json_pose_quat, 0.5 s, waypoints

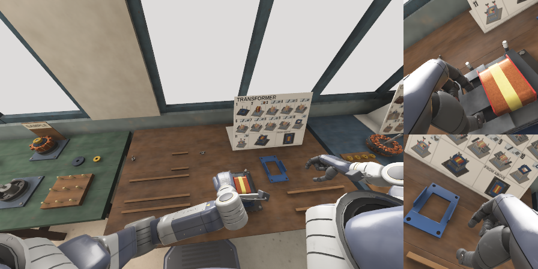R 307 -500 917, 1 19 -98, 100 -1 1, 24, tips 15 20 124, 15 74 125, 6 44 74, -10 41 66, -21 39 59. L 300 -144 868, 3 -17 -98, -100 0 -3, 23, tips 15 -22 124, 16 -74 125, 6 -45 62, -10 -43 56, -22 -42 51. Base. Camera 109 -11 1455, 65 -7 -76, -10 -99 0
{"right": {"position": [0.307, -0.500, 0.917], "rotation": [0.065, -0.707, -0.700, -0.071], "gripper": 0.024, "thumb": [0.015, 0.020, 0.124], "index": [0.015, 0.074, 0.125], "middle": [0.006, 0.044, 0.074], "ring": [-0.010, 0.041, 0.066], "little": [-0.021, 0.039, 0.059]}, "left": {"position": [0.300, -0.144, 0.868], "rotation": [0.050, 0.704, -0.704, 0.072], "gripper": 0.023, "thumb": [0.015, -0.022, 0.124], "index": [0.016, -0.074, 0.125], "middle": [0.006, -0.045, 0.062], "ring": [-0.010, -0.043, 0.056], "little": [-0.022, -0.042, 0.051]}, "base": [0.000, 0.000, 0.000]}

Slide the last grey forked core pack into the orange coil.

{"right": {"position": [0.307, -0.499, 0.917], "rotation": [0.063, -0.707, -0.701, -0.070], "gripper": 0.023, "thumb": [0.016, 0.020, 0.124], "index": [0.016, 0.074, 0.126]}, "left": {"position": [0.299, -0.141, 0.883], "thumb": [0.016, -0.023, 0.124], "middle": [0.006, -0.045, 0.063], "ring": [-0.011, -0.044, 0.055], "little": [-0.021, -0.041, 0.051]}}
